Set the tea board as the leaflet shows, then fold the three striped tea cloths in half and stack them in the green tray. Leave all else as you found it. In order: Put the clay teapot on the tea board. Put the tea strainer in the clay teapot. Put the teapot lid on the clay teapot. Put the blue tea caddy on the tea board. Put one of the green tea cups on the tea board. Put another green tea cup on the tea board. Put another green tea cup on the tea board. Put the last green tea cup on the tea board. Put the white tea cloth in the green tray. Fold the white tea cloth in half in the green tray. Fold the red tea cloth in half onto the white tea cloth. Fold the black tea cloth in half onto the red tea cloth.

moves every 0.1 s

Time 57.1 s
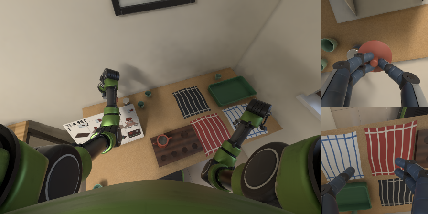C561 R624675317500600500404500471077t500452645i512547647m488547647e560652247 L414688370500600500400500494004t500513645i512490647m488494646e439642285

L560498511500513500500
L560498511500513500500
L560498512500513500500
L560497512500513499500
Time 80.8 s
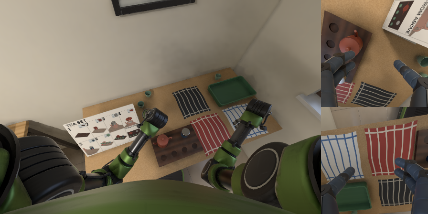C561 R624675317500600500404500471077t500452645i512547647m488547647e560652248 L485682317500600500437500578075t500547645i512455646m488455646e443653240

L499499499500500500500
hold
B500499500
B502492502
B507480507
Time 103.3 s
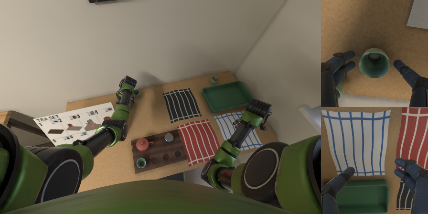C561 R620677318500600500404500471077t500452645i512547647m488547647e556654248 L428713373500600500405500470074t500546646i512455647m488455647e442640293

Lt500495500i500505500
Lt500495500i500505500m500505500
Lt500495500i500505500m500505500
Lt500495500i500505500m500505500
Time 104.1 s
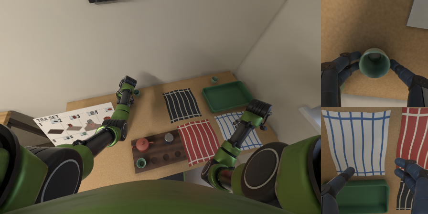C561 R620677318500600500404500471077t500452645i512547647m488547647e556654248 L428713373500600500405500470050t500534646i512467647m488467647e442640293

Lt500495500i500505500m500506500
Lt500498500i500501500m500501500
Lt500495499i500503499m500503499
Lt500492498i500506499m500506499
Lt500490497i500507498m500508498
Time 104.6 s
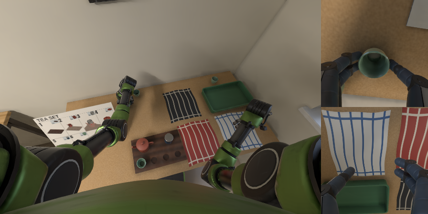C561 R620677318500600500404500471077t500452645i512547647m488547647e556654248 L428713373500600500405500470046t500532646i512469647m488469647e442640293

Lt500491498
Lt500491498i500508498m500509498
hold
Li500508499m500508498
hold
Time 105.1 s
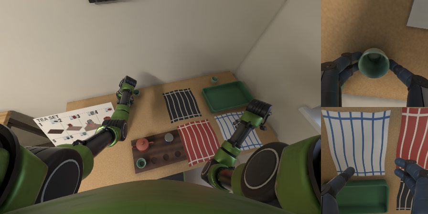C561 R620677318500600500404500471077t500452645i512547647m488547647e556654248 L428713373500600500405500470046t500532645i512469646m488469647e442640293

hold
L500493499
L500484499
L501471500500501500500
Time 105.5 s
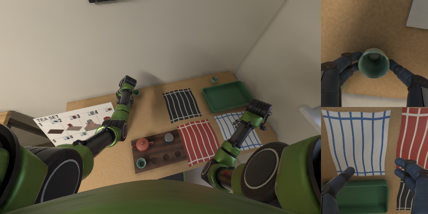C561 R620677318500600500404500471077t500452645i512547647m488547647e556654248 L428712373500600500405500470046t500532645i512469647m488469647e442640293

L504461499500502500500
L510454495500505500500
L518454488500509500500
L528462480500514500500
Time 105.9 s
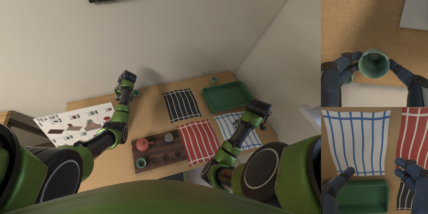C561 R620677318500600500404500471077t500452645i512547647m488547647e556654248 L431698372500600500403500474046t500532645i512469647m488469647e443642290

L538472473500519500500
L544482468500522500500
L548487465500524500500
L549489464499524500500
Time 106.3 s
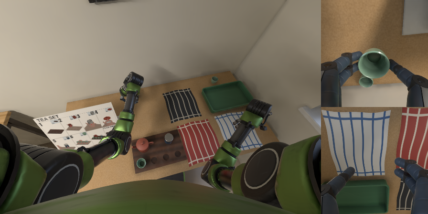C561 R620677318500600500404500471077t500452645i512547647m488547647e556654248 L444691363500600501400500496046t500532645i512469647m488469647e447647279

L550490463499524500500
L549490463499524500500
L547491462500524500500
L543492459500524500500
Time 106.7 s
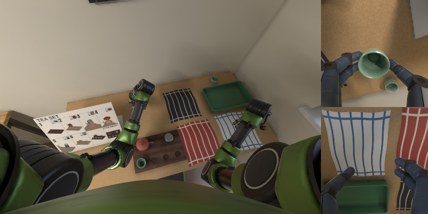C561 R620677318500600500404500471077t500452645i512547647m488547647e556654248 L460688352499600500403499523046t500532645i512469647m488469647e449651268

L538493455500524499500
L532494451500524499500
L527495448500524499500
L523497446499524500500
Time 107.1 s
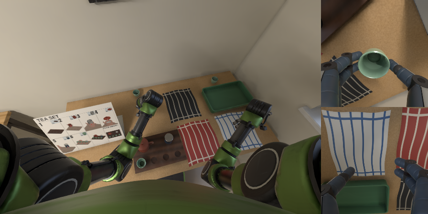C561 R625677319500600500404500471077t500452645i512547647m488547647e561654249 L477685338500600501412499548046t500532645i512469647m488469647e452653256

L521497445499524500500
L520497444499525500500
L520497444500525499500
L520497444500524499500
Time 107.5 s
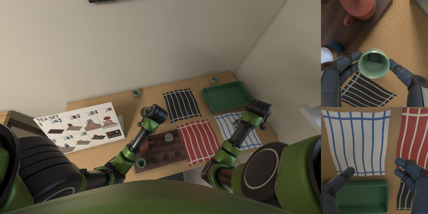C561 R625677319500600500404500471077t500452645i512547647m488547647e561654249 L484685320499600500429499570046t500532645i512469647m488469647e445654243

L521497444500524499500
L519498444499524499500
L517500444499524500500
L512503445499524500500
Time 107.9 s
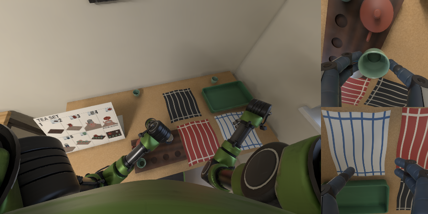C561 R625677319500600500404500471077t500452645i512547647m488547647e561654249 L491684302500600501450499587046t500532645i512469647m488469647e435653236

L508506446499524500500
L502509448499524499500
L498512449499524499500
L495516452499524499500
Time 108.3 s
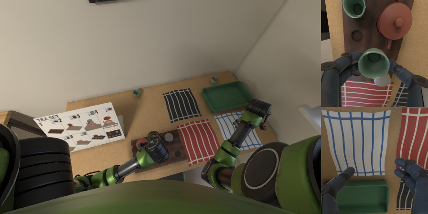C561 R625677319500600500404500471077t500452645i512547647m488547647e561654249 L493686286499600501476499597046t500532645i512469647m488469647e421650233

L495519456499523499500
L495526463499519499500
L495532471499514500500
L496536482499509500500
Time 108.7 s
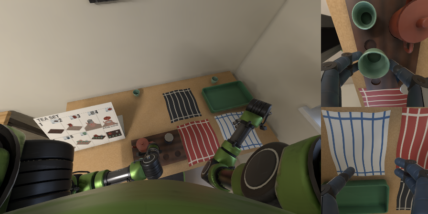C561 R625677319500600500404500471077t500452645i512547647m488547647e562654250 L492694273500600500498500600046t500532645i512469647m488469647e409646236

L497534491500506500500
L498529496
L498521498
L499513499
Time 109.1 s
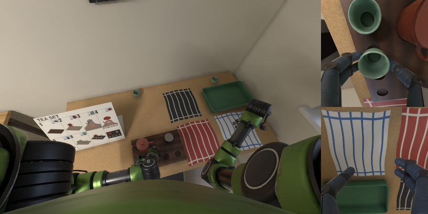C561 R625677319500600500404500471077t500452645i512547647m488547647e562654249 L491704271499600500503500600046t500532645i512469647m488469647e406645237

hold
hold
hold
hold
L500501499
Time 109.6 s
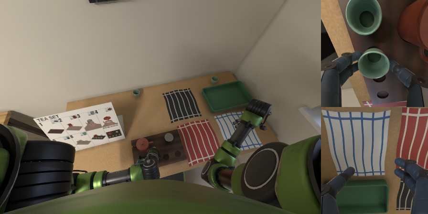C561 R625677319500600500404500471077t500452645i512547647m488547647e562654249 L491706271500600500503500600046t500532645i512469647m488469647e406645236

L500503499
L500505499
L500506499
L500507499
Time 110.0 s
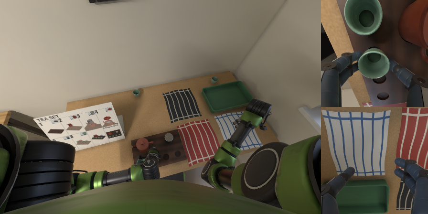C561 R625677319500600500404500471077t500452645i512547647m488547647e562654249 L491707271500600500503500600046t500532645i512469647m488469647e406645237

L500508499
L500507500
L500506500
L500505500
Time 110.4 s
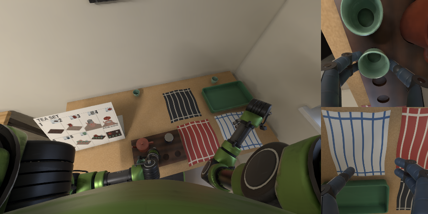C561 R625677319500600500404500471077t500452645i512547647m488547647e562654249 L491710271500600500503500600046t500532645i512469647m488469647e406645237

L500504499
hold
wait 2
Lt500496499i500504499m500504499
Lt500499500i500500501m500500501
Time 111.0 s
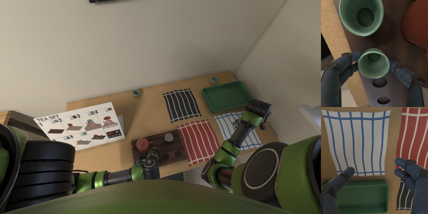C561 R625677319500600500404500471077t500452645i512547647m488547647e562654249 L491711271500600500503500600046t500532645i512469647m488469647e406645237

Lt500501500i500498500m500498500
Lt500503500i500497500m500497500
Lt500504500i500496500m500496500
Lt500508500i500493500m500493500
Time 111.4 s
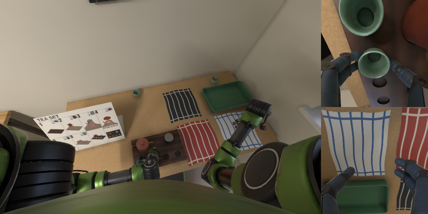C561 R625677319500600500404500471077t500452645i512547647m488547647e562654249 L491711271500600500503500600053t500536645i512465647m488465647e406645237

L499500499t500507500i500493500m500493500
hold
hold
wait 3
L500492499
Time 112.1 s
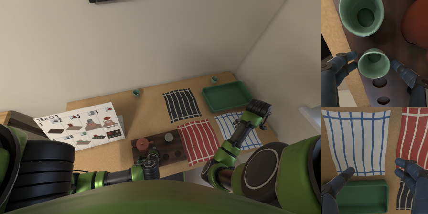C561 R625677319500600500404500471077t500452645i512547647m488547647e562654249 L491711271500600500503500600065t500541645i512459647m488459647e406645237

L500483500t500501500i500499500m500499500
L501469500500499500500
L501459502500497500500t500502500
L502452510500494500500t500501500m500499500
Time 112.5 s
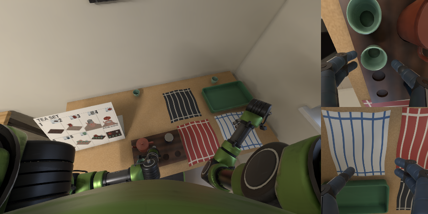C561 R625677319500600500404500471077t500452645i512547647m488547647e562654249 L491703271500600500502500600067t500542645i512459647m488459647e406645236

L503452521500490500500
L505460535500485500500
L506470547500480500500
L504479555500477500500
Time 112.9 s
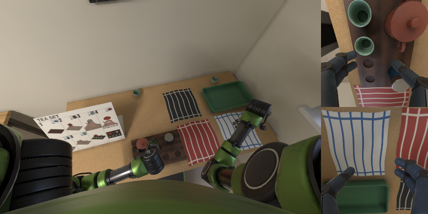C561 R626677319500600500404500471077t500452645i512547647m488547647e562654250 L492689280500600500488500599067t500543645i512459647m488458647e415648233

L501485560500476500500
L495491563501478501500
L488495564501480501500
L482499564501481501500
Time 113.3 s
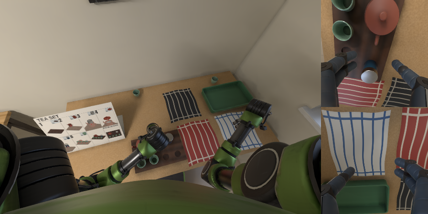C561 R625677319500600500404500471077t500452645i512547647m488547647e561654249 L491685300500600499464501593067t500543645i512459647m488458647e432653234

L478502564501482500500
L476504564501482500500
L475504563501482501500
L475504563501482501500
